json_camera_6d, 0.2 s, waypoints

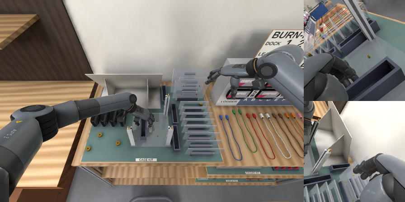R 291 -54 591, 0 61 79, -64 -61 47, 96, tips 17 -13 122, 29 106 123, 6 107 125, -18 107 121. L -47 136 822, 1 65 76, -100 -3 4, 51, tips 17 -13 124, 27 -80 125, 6 -80 125, -16 -80 121. Base. Head -1 52. Camera 775, 0 -62 -78
{"right": {"position": [0.291, -0.054, 0.591], "rotation": [-0.769, 0.504, -0.394, -0.639, -0.609, 0.469], "gripper": 0.096, "thumb": [0.017, -0.013, 0.122], "index": [0.029, 0.106, 0.123], "middle": [0.006, 0.107, 0.125], "ring": [-0.018, 0.107, 0.121]}, "left": {"position": [-0.047, 0.136, 0.822], "rotation": [-0.046, 0.760, -0.648, -0.999, -0.028, 0.038], "gripper": 0.051, "thumb": [0.017, -0.013, 0.124], "index": [0.027, -0.080, 0.125], "middle": [0.006, -0.080, 0.125], "ring": [-0.016, -0.080, 0.121]}, "base": [0.000, 0.000, 0.000], "head": [-0.011, 0.900]}

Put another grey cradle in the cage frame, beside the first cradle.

{"right": {"position": [0.288, -0.052, 0.592], "rotation": [-0.760, 0.512, -0.400, -0.649, -0.602, 0.464], "gripper": 0.096, "thumb": [0.017, -0.010, 0.123], "index": [0.029, 0.104, 0.124], "middle": [0.006, 0.106, 0.125], "ring": [-0.018, 0.104, 0.121]}, "left": {"position": [-0.047, 0.132, 0.817], "rotation": [-0.046, 0.761, -0.648, -0.999, -0.028, 0.038], "gripper": 0.051, "thumb": [0.017, -0.013, 0.124], "index": [0.027, -0.080, 0.125], "middle": [0.006, -0.080, 0.125], "ring": [-0.016, -0.080, 0.121]}, "base": [0.000, 0.000, 0.000], "head": [-0.011, 0.900]}
